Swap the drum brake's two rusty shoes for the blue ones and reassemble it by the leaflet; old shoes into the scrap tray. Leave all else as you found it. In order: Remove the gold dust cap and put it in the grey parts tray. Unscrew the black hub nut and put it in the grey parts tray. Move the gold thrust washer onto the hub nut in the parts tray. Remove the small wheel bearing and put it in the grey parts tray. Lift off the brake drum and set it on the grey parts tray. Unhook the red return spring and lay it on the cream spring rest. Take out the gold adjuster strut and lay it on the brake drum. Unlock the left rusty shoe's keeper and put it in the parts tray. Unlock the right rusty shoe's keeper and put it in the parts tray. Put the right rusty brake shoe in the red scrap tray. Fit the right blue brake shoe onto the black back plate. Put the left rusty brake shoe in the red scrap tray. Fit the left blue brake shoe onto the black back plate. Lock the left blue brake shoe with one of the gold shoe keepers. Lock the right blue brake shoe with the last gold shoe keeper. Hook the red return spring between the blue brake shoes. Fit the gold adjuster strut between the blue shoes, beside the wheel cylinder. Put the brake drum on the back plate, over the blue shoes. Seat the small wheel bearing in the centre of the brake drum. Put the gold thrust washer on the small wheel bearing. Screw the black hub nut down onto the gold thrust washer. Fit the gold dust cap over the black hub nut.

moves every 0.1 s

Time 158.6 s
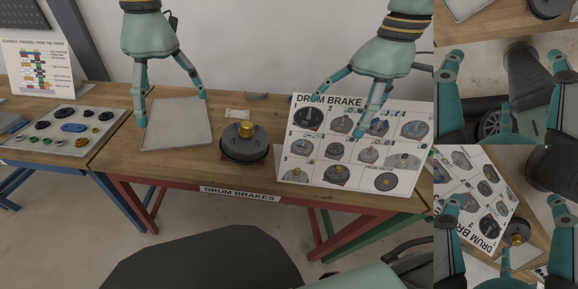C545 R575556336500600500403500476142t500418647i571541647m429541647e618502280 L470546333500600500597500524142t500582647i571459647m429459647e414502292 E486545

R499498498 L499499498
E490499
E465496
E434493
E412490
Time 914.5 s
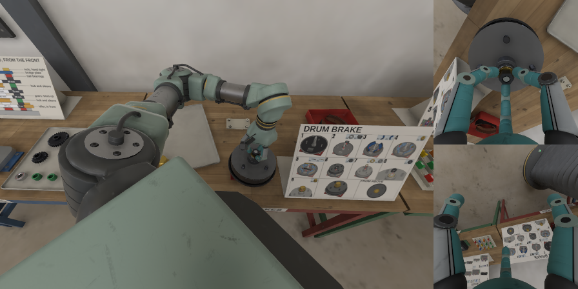C554 R628553214500600500433500575142t500418647i571541647m429541647e599499149 L534631338500600500405500531027t500522646i519489646m481489647e468577362 E548554

Lt500496500i496502500m504503500
Lt500496500i496502500m500500499
Lt500501500i496502500m500500499
Lt500499500i500501500m502501499
Lt500493497i493505496m510506496
L499499500t500488495i487508492m516509492
Lt500488495i486508492m516509492
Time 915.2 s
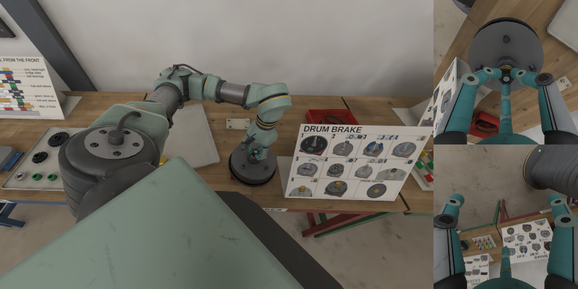C554 R628553214500600500433500575142t500418647i571541647m429541647e599499149 L534631338499600500405500531019t500518646i514492646m484491646e468577362 E548554

hold
L499498499500503500500t500489495
L499499499500515500500
L499499499500530499500
L499499499500540499500
L499499499500544500500
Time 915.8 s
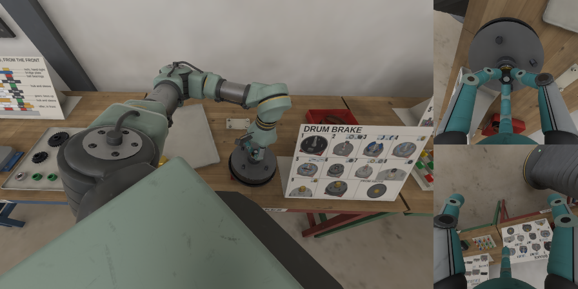C554 R628553213500600500433500575142t500418647i571541647m429541647e599499149 L534631338500600500418500557019t500518646i513492646m484491646e468575363 E548554

L499499499500545500500
L499499499500545500500t500487494i485509492m518509491
L499499499500545500500t500486493i484509491m519510490
L500499499500545500500t500485492i482510489m521511488
L500499499500545500500t500484492
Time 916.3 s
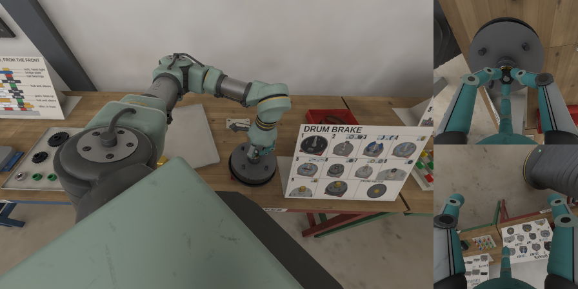C554 R628553213500600500433500575142t500418647i571541647m429541647e599499149 L533631338500600500473500596018t500518646i514492646m484491646e468569364 E548554

L500499499500545500500
L500499499500545500500
L500499499500545500500
L500499498500545500500
L500499498499545500500
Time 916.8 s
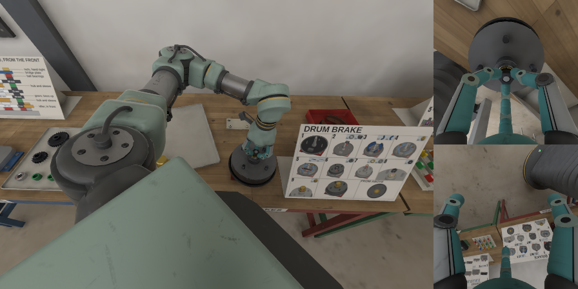C554 R628553213500600500433500575142t500418647i571541647m429541647e599499149 L534631339499600501540500592018t500518646i514493646m485491646e469564365 E548554

L499499498499545500500
L499499498499545500500
L499499497500546499500e504486501
L499499497500546500500
L499499497500545500500
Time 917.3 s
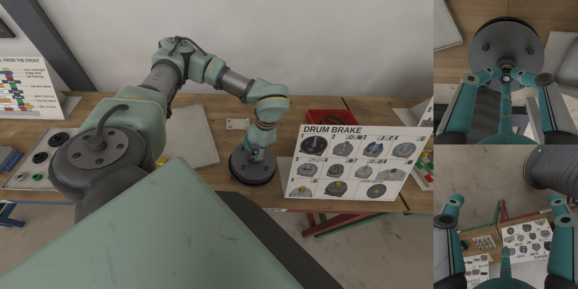C554 R628554213500600500433500575142t500418647i571541647m429541647e599499149 L533632339500600500589500545018t500518646i514493646m485491646e470559366 E548554

L499499497500545500500
L499499497500545500500
L499499497500545500500
L499499497499545500500i480509489m518512489
L499499497499545500500
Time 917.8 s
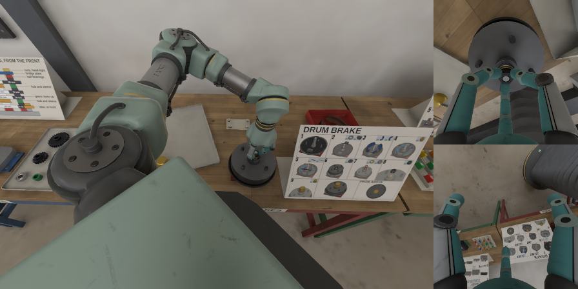C554 R628554213500600500433500575142t500418647i571541647m429541647e599500148 L533632339500600501598500478018t500517646i515493646m486490646e471555366 E548554

L499499497500545500500
L498499497500545500500
L498499497500545501500
L498499498500545501500
L498499497500545501500
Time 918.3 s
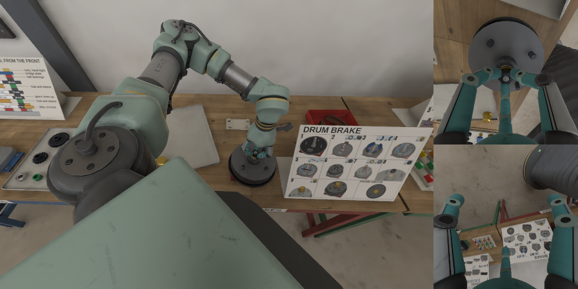C554 R628554213500600500433500575142t500418647i571541647m429541647e599499148 L534632339500600501562500421018t500517646i514492646m485490646e473550366 E548554

L498499497499545500500t501485492i479510488m519513488
L498499497499546500500
L497499498499546500500
L497499498500545500500t501486493i483514488m522510487
L496500498500543501500t501486493i485516489m524508487
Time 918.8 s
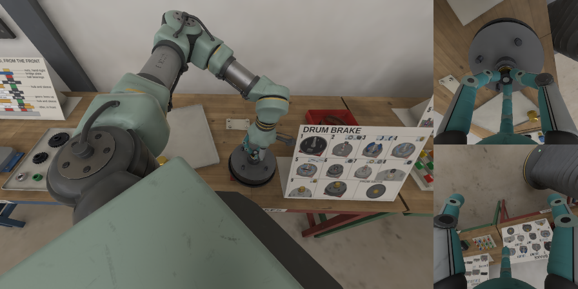C554 R628554213500600500433500575142t500418647i571541647m429541647e598499149 L534632338501600500497500400019t500517646i511488646m482494646e474546366 E548554

L496499498500535501500
L496500499500526501500t501486493i487518489m526506487
L498499500500499500500
Li489521489m527503487
Li489523489m527502487
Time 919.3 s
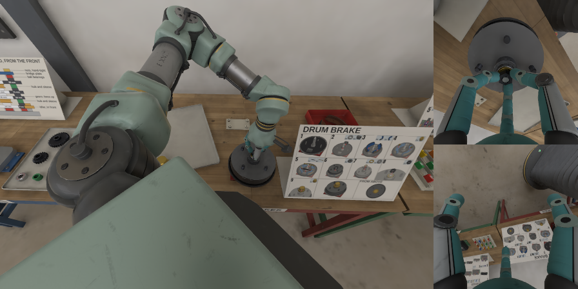C554 R628554213500600500433500575142t500418647i571541647m429541647e599500149 L534632339500600500474500403020t500517646i511486646m482494646e475544366 E548554

hold
hold
L499499499500493500500t500486493i487518489m523505488
L499499499500485500500t500494497i494507496m510502496
L499499500500480499500t500501500i500499500m499500500
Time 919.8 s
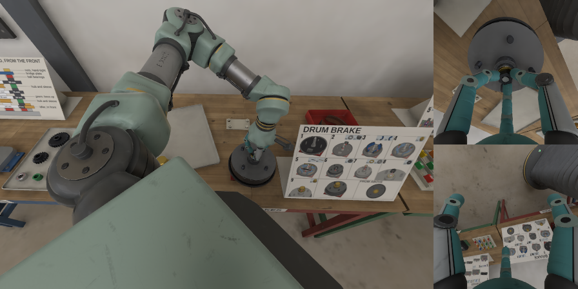C554 R628554213500600500433500575142t500418647i571541647m429541647e599499149 L534632339500600500484500401020t500517646i512487646m482493646e475545366 E548554

L499499500500479499500t500502500i501499500m498500500
L499500499500480500500t500503500i502498500m497499500
L499500499500481500500t500503500i502498500m497499500
L499500499500483500500t500502500m498499500
L499499500500486500500i503499500
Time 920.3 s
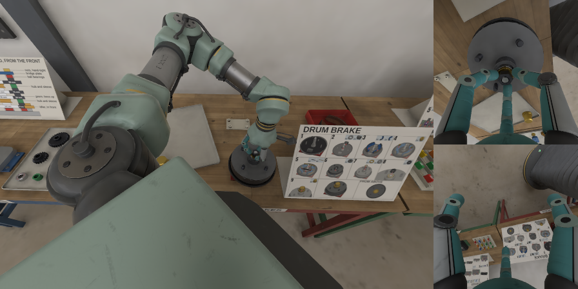C554 R628554214500600500433500575142t500418647i571541647m429541647e599499149 L534632339500600500514500401027t500521646i515485646m479492647e474547366 E548554

L498499500500491500500t500501500i504502500m501498500
Li504503500m501497500
hold
L499499500
Lt500501501i501501500
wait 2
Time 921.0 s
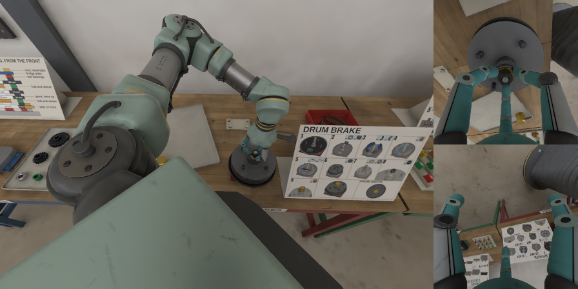C554 R628554213500600500433500575142t500418647i571541647m429541647e599499149 L534632339500600500521500402030t500523647i519488647m480489647e474548366 E548554

Lt500494500i496503500m505502500
hold
Lt500494500i496503500m505502500
Lt500494500i496503500m501500500
Lt500493497i491505496m510505496
Lt500479488i474515482m527516482
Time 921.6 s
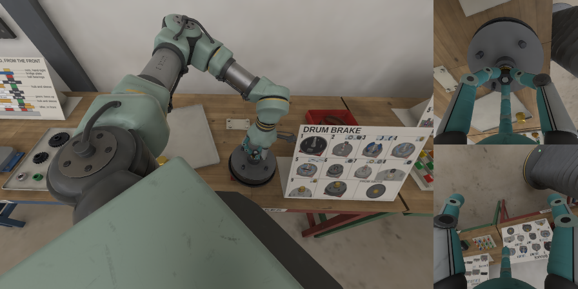C554 R628554214500600500433500575142t500418647i571541647m429541647e599499149 L534632339500600500521500402019t500516647i515491647m484490647e474548366 E548554

Lt500473482i468519473m534520473
Lt500474483i468518474m533519474
Lt500475484i469518475
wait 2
L499498500500501499500
L499498500500503499500
L499498500500505500500
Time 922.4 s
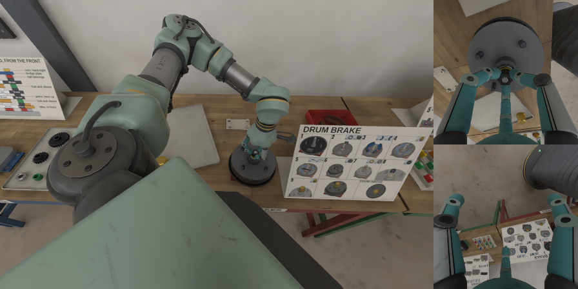C554 R628554214500600500433500575142t500418647i571541647m429541647e599499149 L534632339500600501521501402018t500515646i515491646m484491647e474548366 E548554

L499498500500506500500
L499498500499506500500
L498498500499506499500
L498498501500506499500t500472481i466521470m537519469
L498498500500506499500t500469478i463523465m540521464
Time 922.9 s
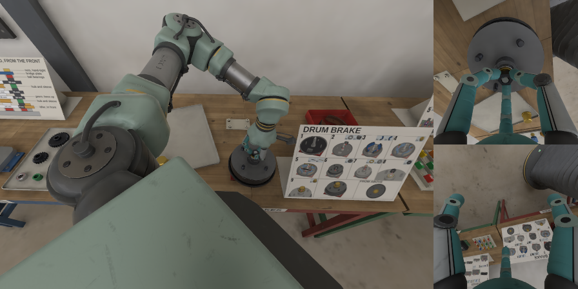C554 R628554213500600500433500575142t500418647i571541647m429541647e599499149 L534632339500600500511500401018t500515646i514490646m483492647e474547366 E548554

L498499500500506500500t500466475i461524460m543522458
L498499500500506500500
L498499500499506500500t500467475m544521458
L498498500499506499500i462525460
L498498500499505499500
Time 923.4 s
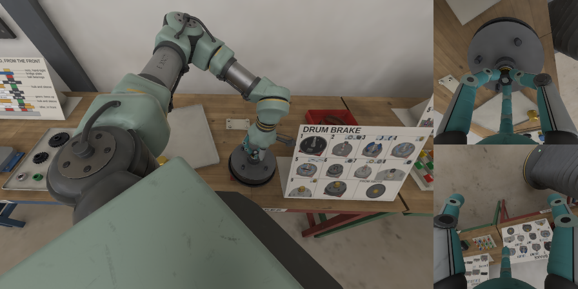C554 R628554213500600500433500575142t500418647i571541647m429541647e599499149 L534632339499600501504501400018t500515646i513489646m482493647e475547366 E548554

hold
L498498500500503499500i463526460m545519458
hold
L498498500499503499500
L498498501499503499500
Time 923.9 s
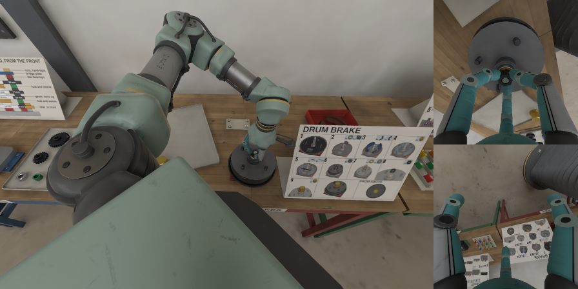C554 R628554213500600500433500575142t500418647i571541647m429541647e599499149 L534632339500600501500501400018t500515646i513489646m482493647e475547366 E548554

L498498501499503499500t499467476i463527461m546518458
L498498500499503499500
L498498500499503499500
L498499500499503499500t499467476i464528461
L497499500499503499500
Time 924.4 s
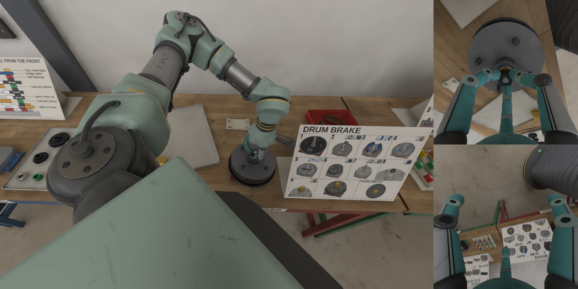C554 R628554213500600500433500575142t500418647i571541647m429541647e599499149 L534632339500600501497501400018t500515646i512489646m482493647e475546366 E548554

L497499500499504499500t499467476m547517457
L498499500500500500500
hold
hold
Lt499468476i464529460m547516457
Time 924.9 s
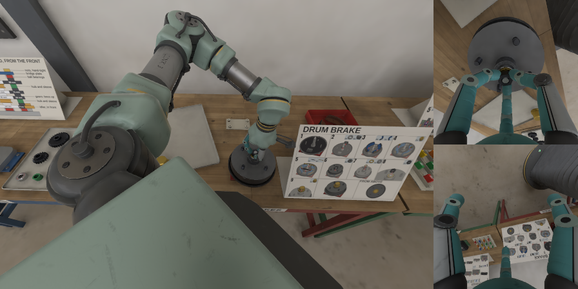C554 R628554213500600500433500575142t500418647i571541647m429541647e599499149 L534633339499600501498501400018t500515646i513489646m482493647e476546366 E548554

Lt499468476
Lt499470479i464526463m545518459
L498499500499498499500t499485492i482514488m524508487
L498499500499493499500t500501500i500499500m500500501
L498498500499489499500t500502500i502499500m499499500
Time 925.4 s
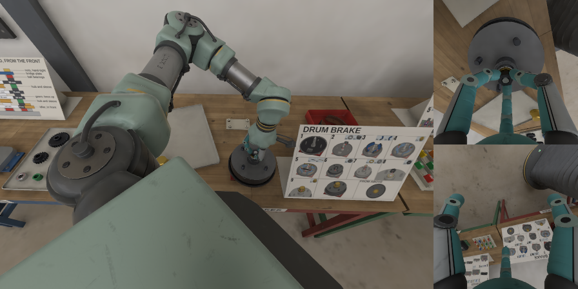C554 R628554213500600500433500575142t500418647i571541647m429541647e599499149 L534632339499600501501501400019t500516646i513489646m482493647e475547366 E548554

L498498500500489499500t500502500i503499500m497498500
L498499500500491500500t500503500i503499500m497498500
Lt500510500i509496500m493495500
Lt500518500i516493500m487491499
Lt500516500i515494500m489491499
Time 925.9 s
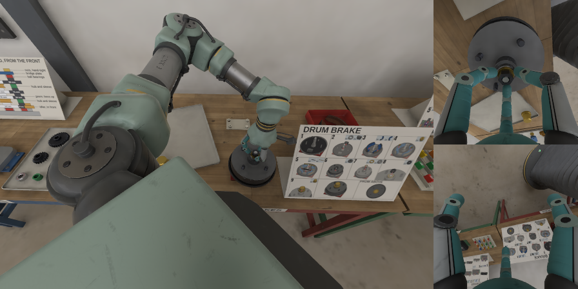C554 R628554213500600500433500575142t500418647i571541647m429541647e599499149 L534632339499600501513501401034t500524646i520486646m476489647e475547366 E548554

hold
hold
L498490500m499499500
L495481500
L485475501
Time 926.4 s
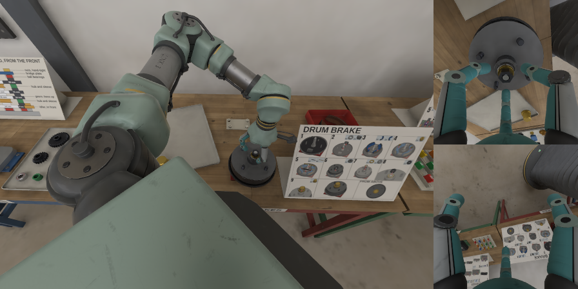C554 R628554213500600500433500575142t500418647i571541647m429541647e599499149 L533630339499600501513501401059t500537646i532481646m467481646e474546366 E548554

L474477502
L462485503500499500500
L456494505500498500500
L452500505500496500500
L452502505500495500500
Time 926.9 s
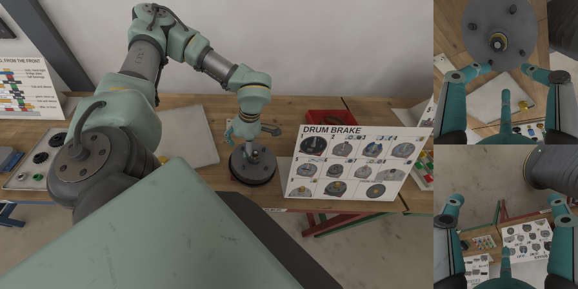C554 R628554213500600500433500575142t500418647i571541647m429541647e599500149 L519624341500600501515501401059t500537646i532481646m467481646e457543367 E548554

L452503504500495500500
L453503504500495500500
L454504503499495500500
L454504503500495500500
L453504503500495500500
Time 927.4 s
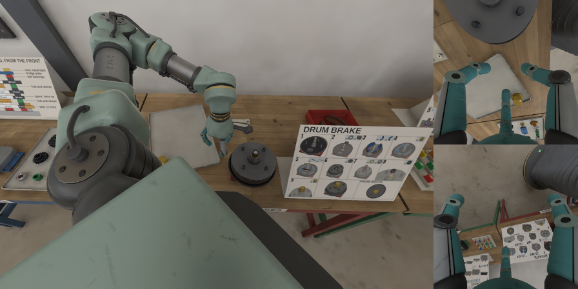C554 R628554214500600500433500575142t500418647i571541647m429541647e599499149 L500626342500600500522500402059t500537646i532481646m467481646e434546362 E548554

L453503503500496500500
L453503503500496501500
L453503503500495501500
L453503503500495500500
L453504503500495500500
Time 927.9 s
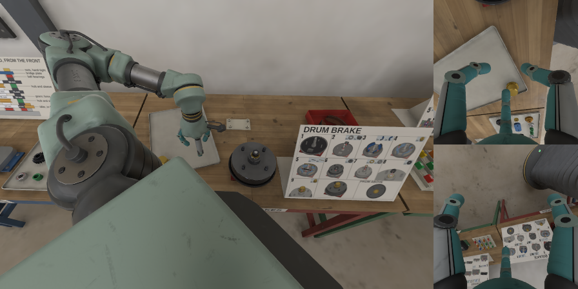C554 R628554214500600500433500575142t500418647i571541647m429541647e599499149 L478628344500600500529500404059t500537646i532481646m467481646e410551349 E548554

L453507503500495500500
L454510503500495501500e460513459
L455513502500495500500
L457515501500495500500
L457517501500495500500
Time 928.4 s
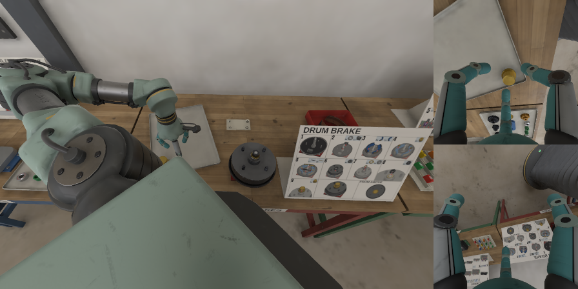C554 R629555214500600500433500575142t500418647i571541647m429541647e600500149 L458634346501600500537500407059t500537646i532481646m467481646e391557330 E548554

L457518502500495501500
L458519502500495500500
L460522501500495500500e484506469
L469529500e491505482
L480534501501497500500e500500500
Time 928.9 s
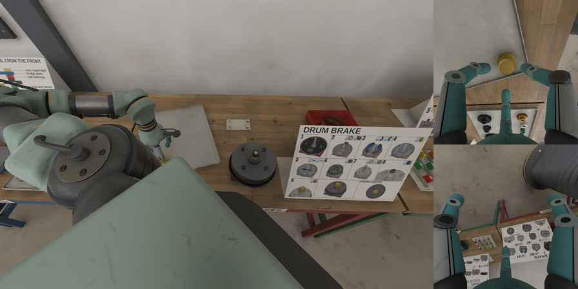C554 R629554214500600500433500575142t500418647i571541647m429541647e600500150 L441643347501600499543499410059t500537646i532481646m467481646e383559316 E548554

L491532500e506495513
L498524500e509494518
L500514500
L500506499500500500500
hold
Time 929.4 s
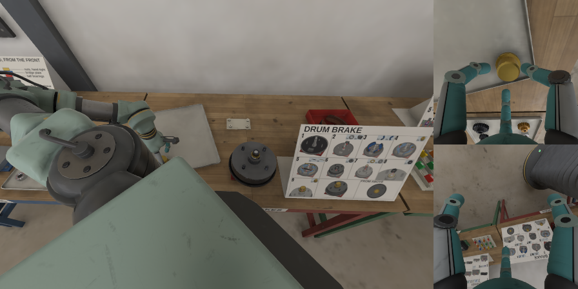C554 R629553214500600500433500575142t500418647i571541647m429541647e599499150 L438653347501600500544500410059t500537646i532481646m467481646e385556320 E548554

hold
hold
hold
hold
hold
